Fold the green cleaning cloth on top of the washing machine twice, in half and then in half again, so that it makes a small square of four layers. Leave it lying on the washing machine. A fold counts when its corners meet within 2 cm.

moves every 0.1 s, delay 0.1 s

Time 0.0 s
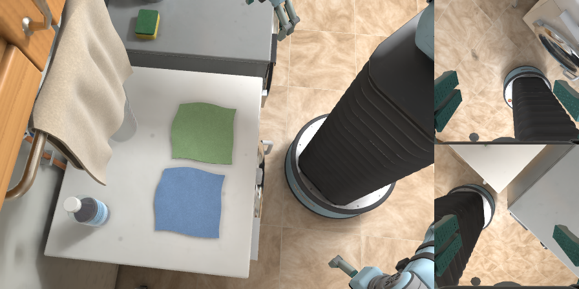C570 R529678399500600500437500578120e556609452 L571700241500600500437500578120e616659278

hold
R500497500 L500497500
R500490500e500490500 L500490500e500491500
R501483500e500483500 L500483500e500483500
R501481500e499481501 L500480500e500479500
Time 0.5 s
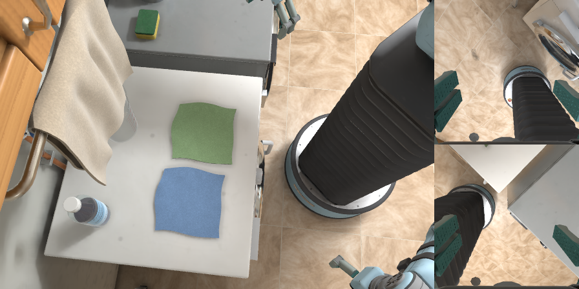C570 R529674399500600500437500578120e556605452 L571696241500600500437500578120e616655278

R501487500e499486500 L501487501e501485500
hold
L500500500
hold
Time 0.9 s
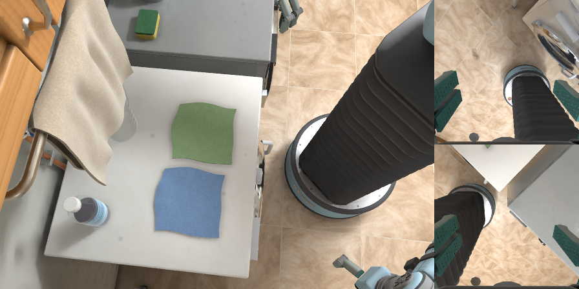C570 R529671399500600500437500578120e556601452 L571693242500600500437500578120e616651278

hold
hold
hold
R498500501500501501500
R493502501499504502500
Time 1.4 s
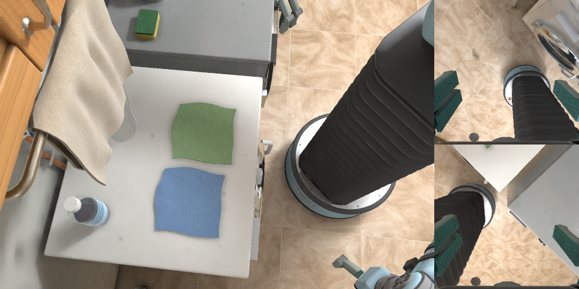C570 R529671400500600500438500578120e556601452 L571693241500600500437500578120e616651278

R487505501497508504500
R481508502496512506500
R475510502495516507500
R470514501493521508500
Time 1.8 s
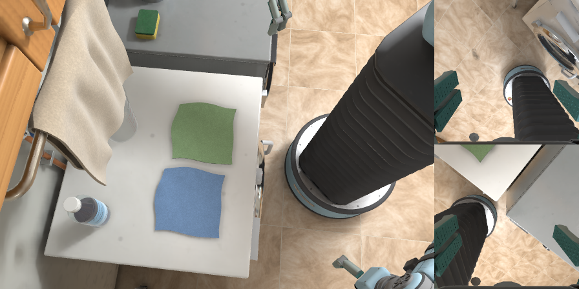C570 R522674400493600495451501587120e554612456 L571693241500600500437500578120e616651278

R466517500492525510500e494554505
R465521497491529510500e495559499
R464524495490534509500
R465527491489538508500
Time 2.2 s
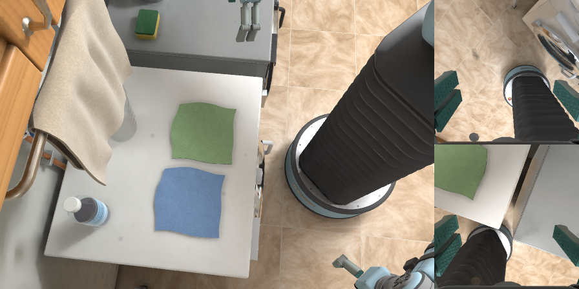C570 R507682399478597488489510599120e553636456 L571693241500600500437500578120e616652278

R466531486487541506500
R469533481486544504500
R472535476485547500500
R477536471486548497500
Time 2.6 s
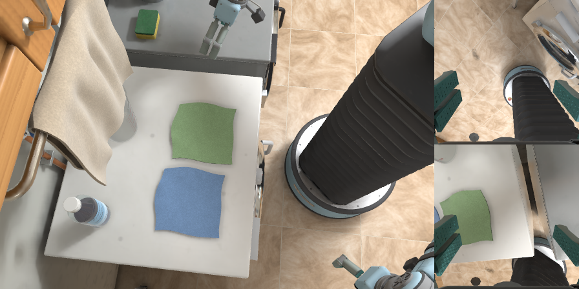C570 R494696392468594486548528583120e551664441 L571693242500600500437500578120e616652278

R483538463487547493500
R492538454489544491500
R502535447492539489500
R512529441496534488500
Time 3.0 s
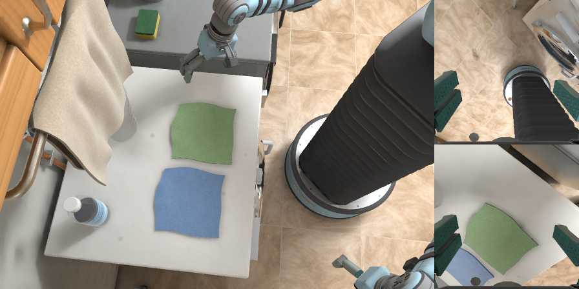C570 R490712375476597490591526532120e551679411 L571693241500600500437500578120e616652278

R519521440499528489500
R523514443501522491500
R525508448502517493500
R524503456502512494500
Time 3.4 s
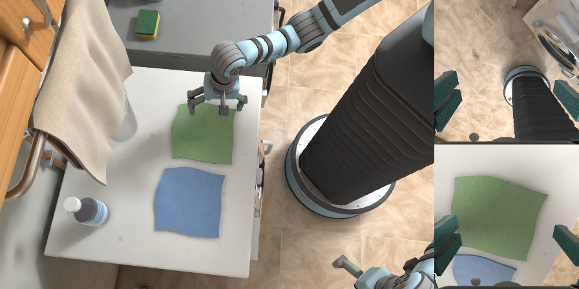C570 R499719352489599497599511499120e554679385 L571693241500600500437500578120e616652278

R520500466502509496500
R514499478502505498500
R508499488501503499500
hold
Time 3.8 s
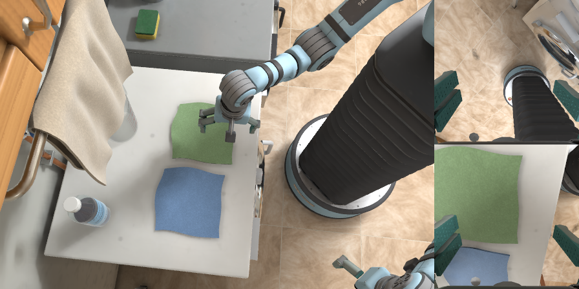C570 R505719341493600501599507490120e557676375 L571693241500600500437500578120e616652278

hold
hold
hold
L501499500
R500500499e501496500 L501496500e500496500
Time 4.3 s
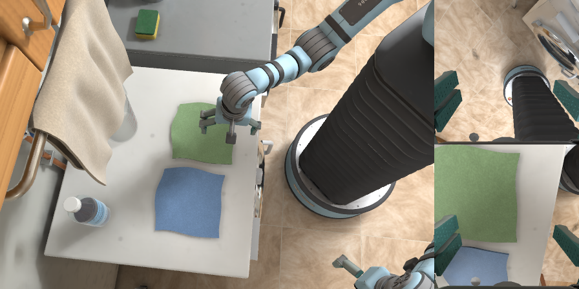C570 R505719341493600501599507490120e557676375 L571693241500600500437500578120e616652278

Re501492500 L500491500e500491500
Re502490501 L500488500e500487500
R501500501e502491501 L500489501e500488500
Re502494501 L500492500e500492500
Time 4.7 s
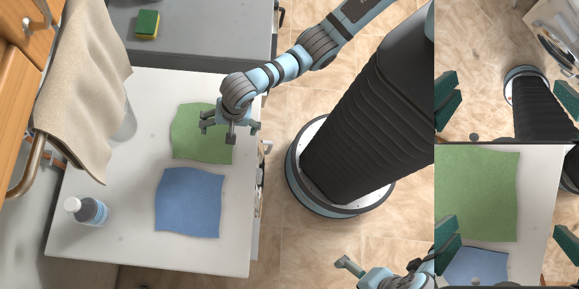C570 R505719341493600501599507490120e557673375 L571689241500600500437500578120e616647278

L500497500
hold
hold
hold
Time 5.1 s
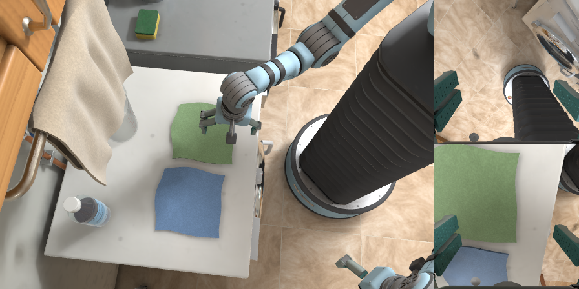C570 R505719341493600501599507490120e557672375 L571688241500600500437500578120e616646278

hold
R502502502500500499475
R504506504500499497460
R505510506500499497460
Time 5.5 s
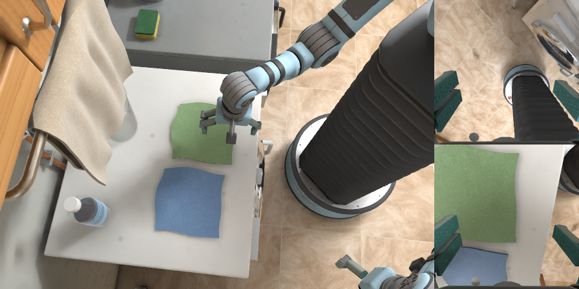C570 R506720342495600501599505491109e557673376 L571688241500600500437500578120e616646278

R505512506500500497460
R505517506500500497460
R504520505499500497474
R502518503
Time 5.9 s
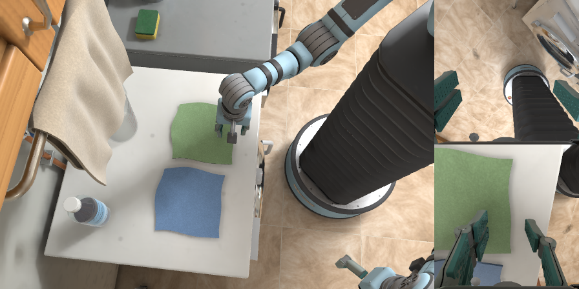C570 R508727344500600500600500491045e558674378 L571688241500600500437500578120e616646278

R501514501
R501511500500500500500
R501509500
R500505500
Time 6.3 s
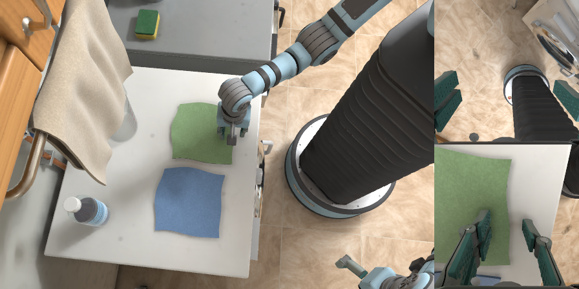C570 R508733344500600500600500491045e558674378 L571688241500600500437500578120e616646278

hold
hold
R500500500
R500502500
R500505499
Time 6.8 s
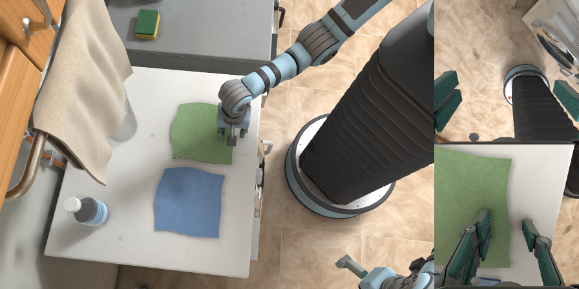C570 R508733344500600500600500491045e558674378 L571688241500600500437500578120e616646278

R500506499
R500506500
R500500500
hold
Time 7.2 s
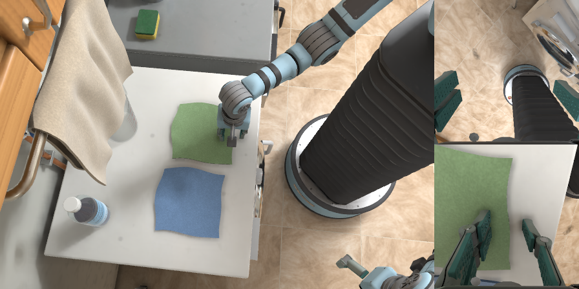C570 R508734344499600500600501491045e558674378 L572688241500600500437500578120e616646278

hold
hold
hold
hold
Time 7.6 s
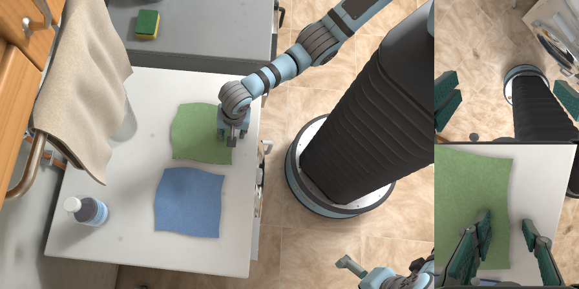C570 R508734344500600500600500491045e558674378 L571688241500600500437500578120e616646278

R512501509500495500500
R524501518500490500500
R531502523499487499500
R531502523500487499500
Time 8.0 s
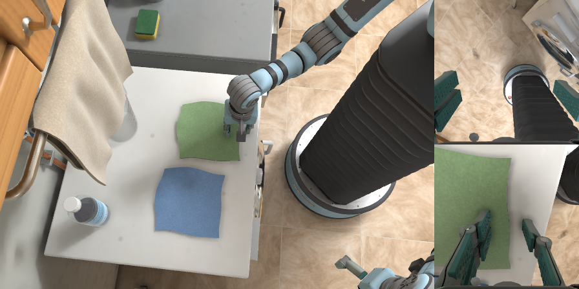C570 R516734350499600499600501502045e565683385 L571688241500600500437500578120e616646278

R530502523501488499500
R529502522501488499500
R525503519500489505500
R522505516498491511500
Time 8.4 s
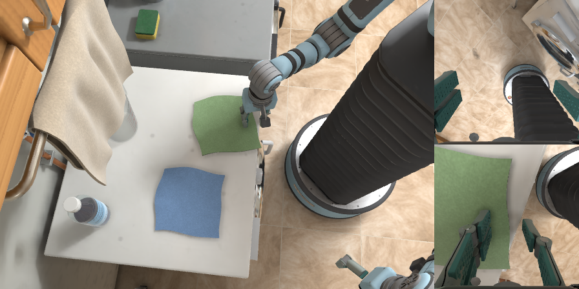C570 R527734358495600498598505519045e576691396 L571688241500600500437500578120e616646278

R518507512497494518500
R514507509495496522500
R511507507495497524500
R509508507494498525500
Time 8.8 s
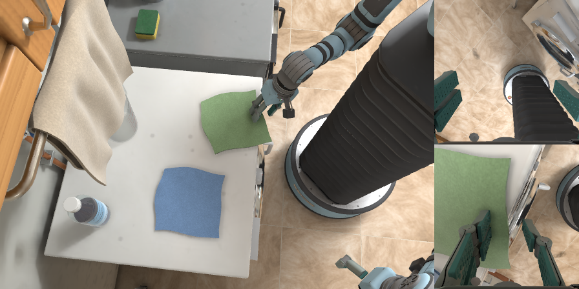C570 R533736362466594490590535524045e597697406 L571688241500600500437500578120e616646278

R508508506493498525500
R508507507493497525500
R507507507493497525500
R506505506493498525500
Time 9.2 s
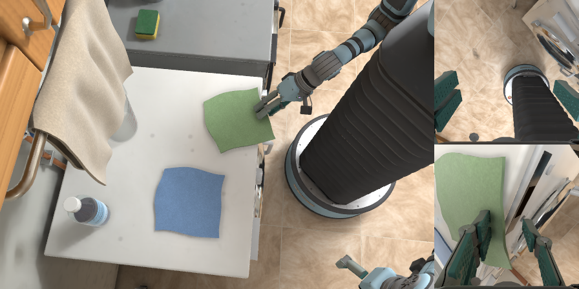C570 R535739365436574480571567522045e619695414 L571688241500600500437500578120e616646278

R502496503493499525500
R500487500493499522460
R499488498495499514460
R500495498498499505460
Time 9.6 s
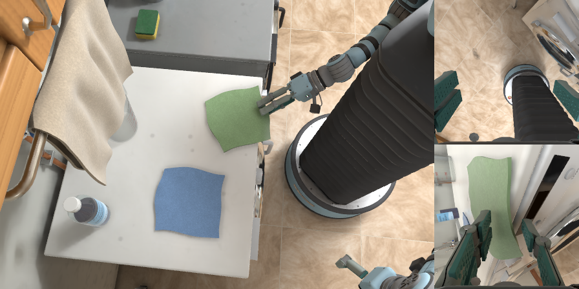C570 R536736365418551473548586516031e629692417 L571688241500600500437500578120e616646278

R500499499500500501469
hold
hold
hold
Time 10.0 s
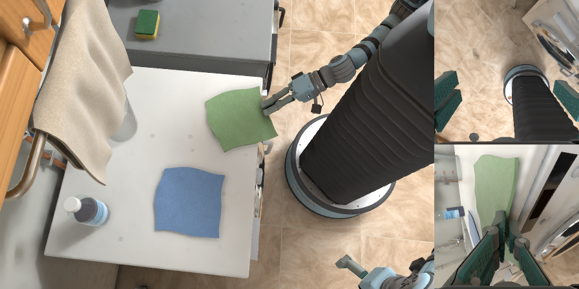C570 R536736365418550473547587516003e629692416 L571688241500600500437500578120e616646278

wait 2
R494488501502501492500
R490477499505501483500
R487474493507499478500
R484477491507499478500
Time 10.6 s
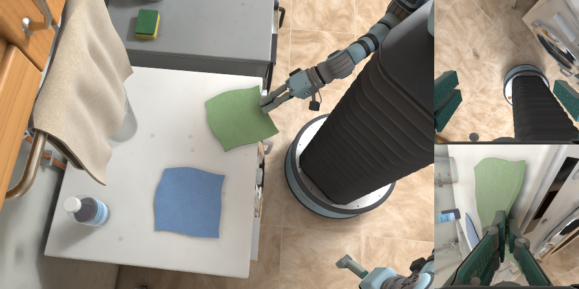C570 R533730365426563476560578519003e621695415 L571688241500600500437500578120e616646278

R480480491507499478500
R476482490507500477500
R472485490507500477500
R472487490507500479500
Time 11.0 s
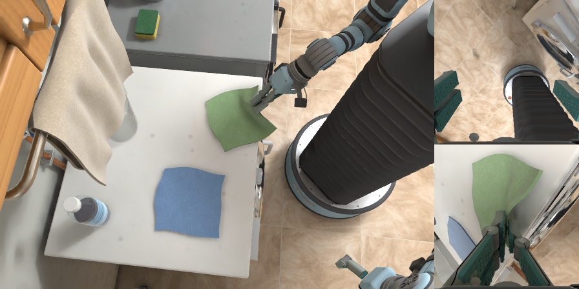C570 R525722361449584483580554526003e591696406 L571688241500600500437500578120e616646278

R481491494504500486500
hold
R500497500500500500500
hold
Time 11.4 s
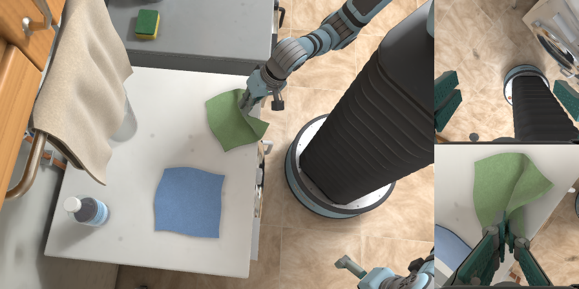C570 R518720359463592488588539528003e579693402 L571688241500600500437500578120e616646278

hold
hold
hold
hold
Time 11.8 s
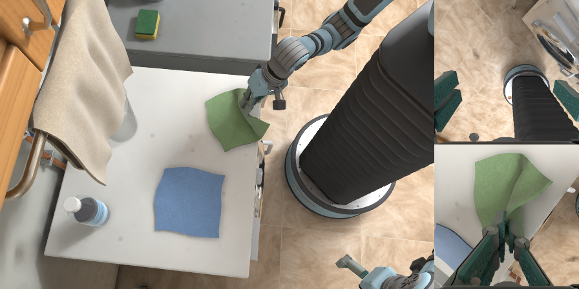C570 R518719359463592488588539528003e580693402 L571688241500600500437500578120e616646278

hold
R488502495503499491500
R475504490506498482500
R469506488507498478500
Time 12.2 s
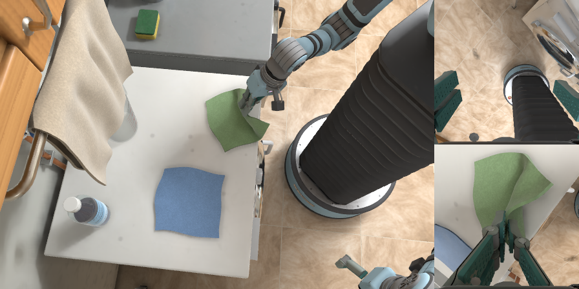C570 R515720357471595490590531530003e571689396 L572688242500600500437500578120e616646278

R469508488506499481500
R477509491504500487500
R484510494503500492500
R491512496502499496500
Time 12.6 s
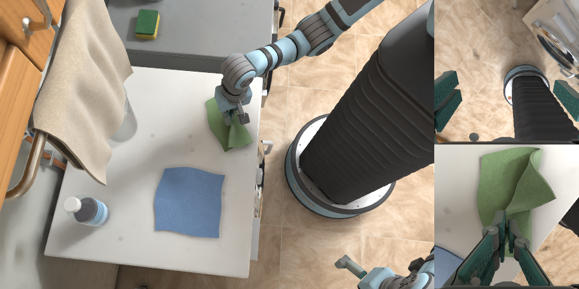C570 R504725353496600499594504533003e555675385 L571688241500600500437500578120e616646278

R495513498501499498540
R497509499500500499540
R498504500500500500540
R499501500500500501540
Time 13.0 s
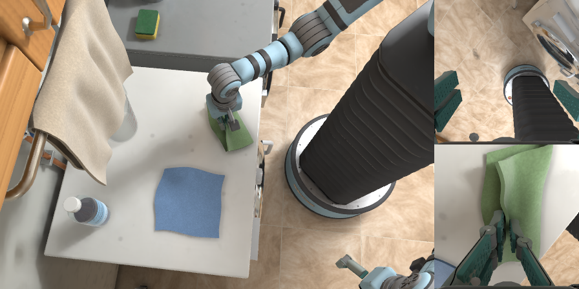C570 R502729352501600500594499533021e553672383 L571688241500600500437500578120e616646278

R500500500500500501526
hold
R500498501500498500500
R500488509500487500500
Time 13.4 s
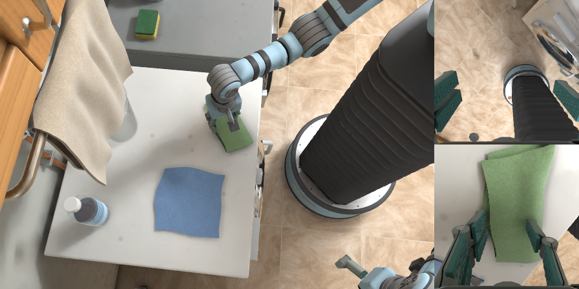C570 R502729352500600500594500534055e553672383 L571688241500600500437500578120e616646278

R499478517500474500500
R499483522500467500500
R498494523500464499497
R497500523500463499500
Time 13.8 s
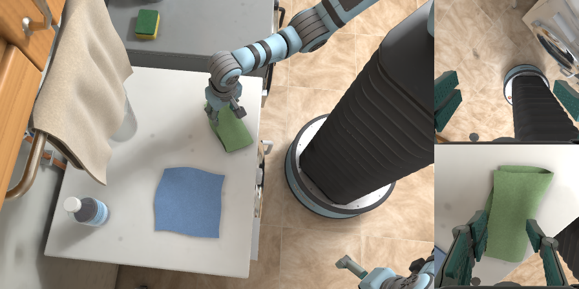C570 R501723359499600500576501565055e553674390 L571688241500600500437500578120e616646278

R496500522501463499500
R496500520501463499500
R495500518500464500496
R495500517500464500500
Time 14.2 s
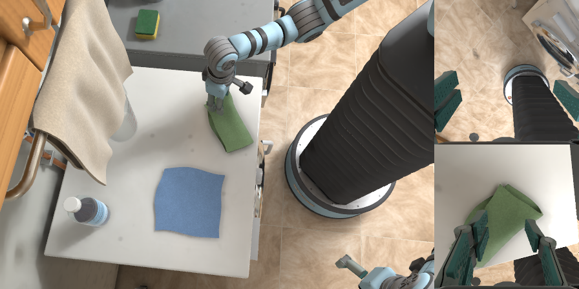C570 R500723367500600500532500595050e552674397 L571688241500600500437500578120e616646278

R495499516501463500497
R496499514501464500500
R496500512500467500500
R497500508500478500500
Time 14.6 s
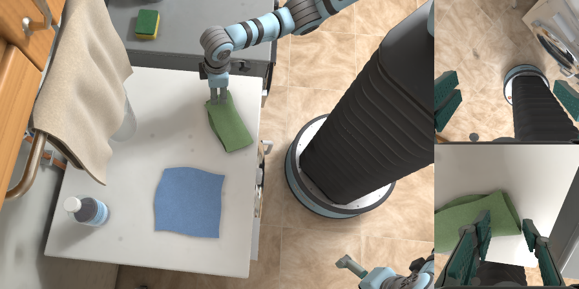C570 R498723374500600500479500598045e550674401 L571688241500600500437500578120e616646278

hold
hold
hold
hold
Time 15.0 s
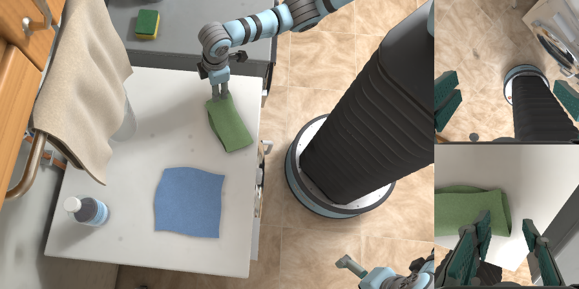C570 R497723375500600500467500594045e550674401 L571688241500600500437500578120e616646278

R498514496500496500500
R496528494500493500500
R497528495500494500500
R500518498500500501500
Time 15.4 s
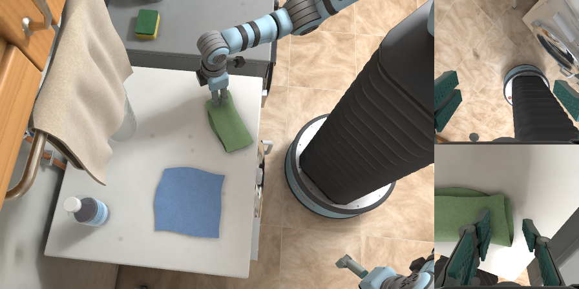C570 R496731373501600500460500592045e550673398 L571688241500600500437500578120e616646278

R511509503500511502500
R522504508500522501500
R529502509500528500500
R530502508500529499500
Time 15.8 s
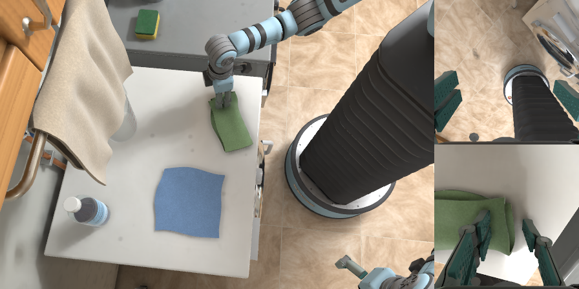C570 R503733375499600500485500599045e556679404 L571688241500600500437500578120e616646278

R529502505500529499500
R527503503500529499500
R527503500500529498500
R527502498500529498500
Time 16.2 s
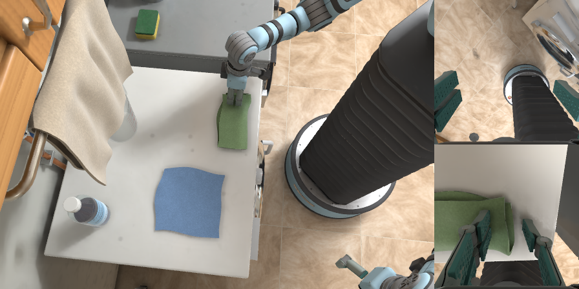C570 R514733376498600499526501596045e564685411 L571688241500600500437500578120e616646278

R527502496501529498500
R526502494500529498500
R525502492500529498500
R524502491500529499500
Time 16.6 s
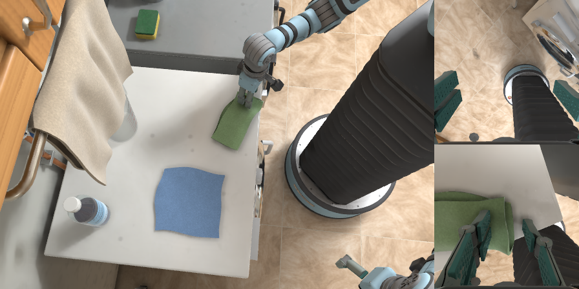C570 R525733374498600500563501577045e571689411 L571688241500600500437500578120e616646278

R522503490498527501500
R520504491495524505500
R515506494491518512500
R512508496488512518500
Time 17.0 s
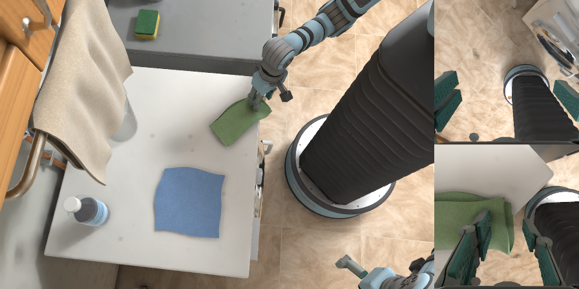C570 R532734371488599494584514552045e582693413 L571688241500600500437500578120e616646278

R510508497487509522500
R508508496487509524500
R507508496488509525500
R506508496489508525500
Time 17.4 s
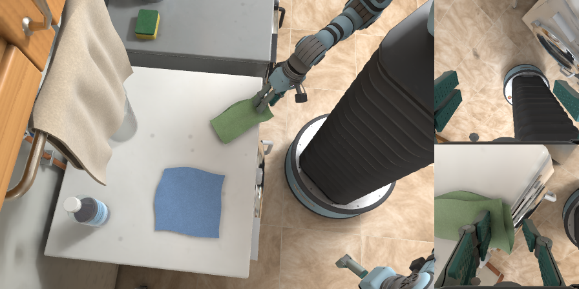C570 R535737369455587481580549535045e605696420 L571688242500600500437500578120e616646278

R505508496490508526500
R504506496491507526500
R502496497491504526500
R500487498492501524460
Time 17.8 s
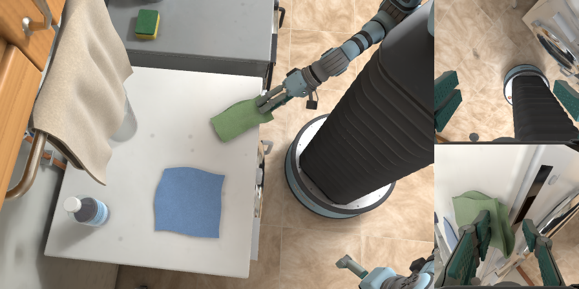C570 R536738368425562476559579519045e626693419 L571688241500600500437500578120e616646278

R500488498495500515460
R501495499498499506460
hold
R500501500
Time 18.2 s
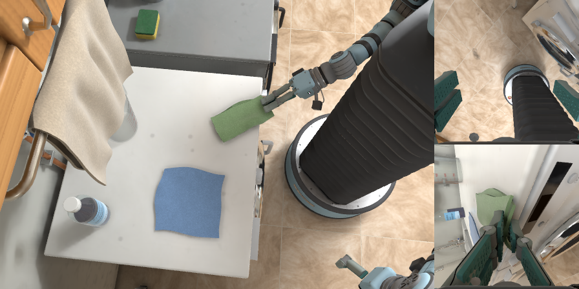C570 R536735367418550473547587516005e629691419 L571688241500600500437500578120e616646278

hold
hold
hold
R491487500504502486500
R484474497508502472500
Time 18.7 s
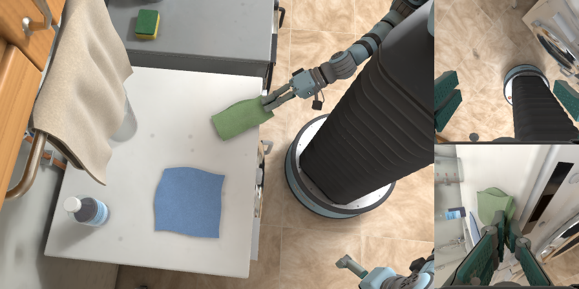C570 R536734368418551474549586516005e627692419 L571688241500600500437500578120e616646278

R480472488511499462500
R475475485513498459500
R471479492514493461500
R469482504513486467500
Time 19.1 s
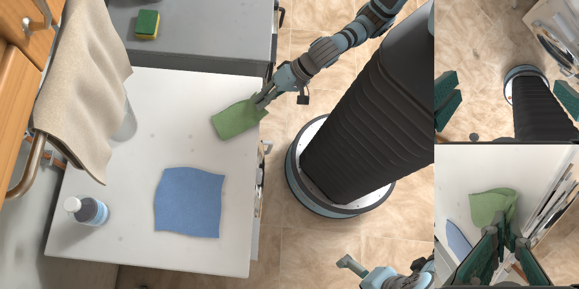C570 R527724363453587484583549527004e589695409 L571688241500600500437500578120e616647278

R471486518510473478500
R477492527505461490500
R477496528503454495500
R473497525504452496500
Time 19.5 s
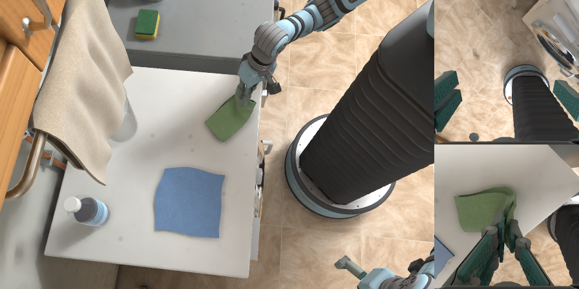C570 R515720370484598485572521566004e564684419 L571688241500600500437500578120e616646278

R467497519507451497500
R464498512509453498500
R463499505510453500500
R463499499511452502500
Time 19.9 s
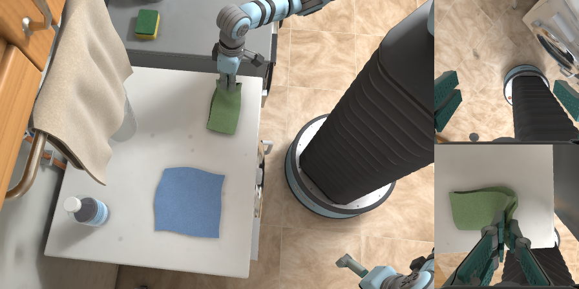C570 R502720378501599489514511598004e551674411 L571688241500600500437500578120e616646278

R465498492512452505500
R468497486512452507500
R471497481511453508500
R472498477509452509500
